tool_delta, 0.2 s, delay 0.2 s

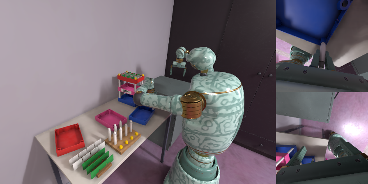R 396 377 1251, 0 100 -1, 96 0 -27, 110. L 166 588 1021, 28 95 -9, 28 0 96, 17. Base. Camera 679, 2 42 91, 100 -4 0

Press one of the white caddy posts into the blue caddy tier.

R500500500 L501500500500500500525 B500500500
